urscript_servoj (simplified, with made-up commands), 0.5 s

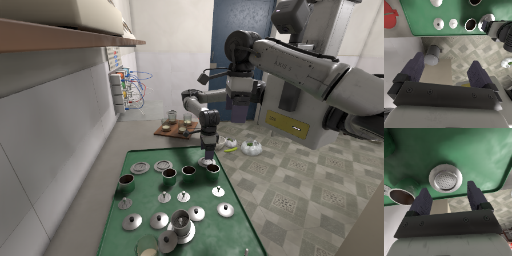R joints 77 42 -85 124 -100 93 -79, 412 -144 868, 0 0 -100, -33 -94 0, 76. L joints 110 25 -80 96 111 -106 45, 475 72 1153, 0 0 -100, -52 -86 0, 94. Torso joints 242. Base. Camera 825 437 1329, -44 -79 -43, -88 48 2
right: servoj([1.3353, 0.7304, -1.4802, 2.1616, -1.7521, 1.6158, -1.3833])
right: rq_move(49)
left: servoj([1.9218, 0.4345, -1.3966, 1.6743, 1.9344, -1.8475, 0.7778])
left: rq_move(0)
set_torso([0.242])
set_base([0.000, 0.000, 0.0000])

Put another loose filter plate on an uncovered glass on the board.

right: servoj([1.3082, 0.7158, -1.4977, 2.1494, -1.7915, 1.5947, -1.3790])
set_base([0.000, 0.000, -0.0001])
